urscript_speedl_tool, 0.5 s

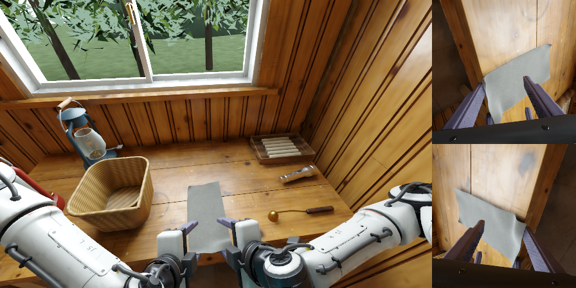R 23 519 199, -34 77 54, 11 60 -79, 76. L -62 519 188, 18 77 61, -11 -60 79, 76. Camera 559, 0 64 76, 100 0 0

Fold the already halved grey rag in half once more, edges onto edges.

speedl(in_tool([0.000, -0.005, 0.000, 0.00, 0.00, 0.00]), a=5) # right
rq_move(255) # right
speedl(in_tool([0.000, 0.006, 0.001, 0.00, 0.00, 0.00]), a=5) # left
rq_move(255) # left
